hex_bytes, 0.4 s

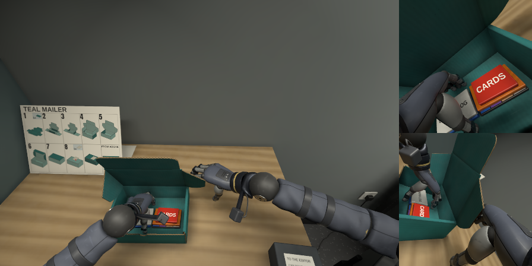R 14 542 359, -34 91 23, -75 -41 51, 86, tips 15 -5 124, 21 94 126, 4 99 125, -12 98 122, -27 98 106. L -181 644 313, 0 100 1, -1 1 -100, 85, tips 11 3 124, 21 -95 126, 4 -99 125, -12 -99 122, -28 -99 105. Base. Camera 1521, 0 64 77, 100 0 0

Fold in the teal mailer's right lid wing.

6647AF7D98258CF64415980080080080A81F7F78008008008008008008008008008008008008008008001DC7FF8227FF8008008008008008008008008008008008008008007FD
